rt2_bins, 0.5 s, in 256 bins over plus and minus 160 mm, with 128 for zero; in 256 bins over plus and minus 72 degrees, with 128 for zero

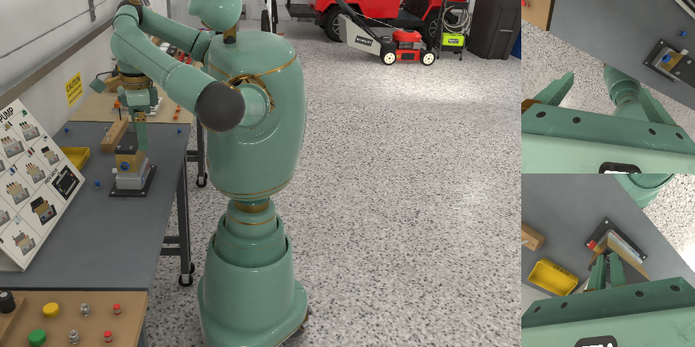R 359 -35 1013, 0 0 -100, -67 74 0, 9. L 350 271 1122, 0 0 -100, 5 -100 0, 110. Base. Camera 331 1276 1567, -24 -84 -49, -97 25 4

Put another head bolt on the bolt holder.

0 128 128 153 128 128 128 246 128 128 128 128 128 128 0 128 128 128
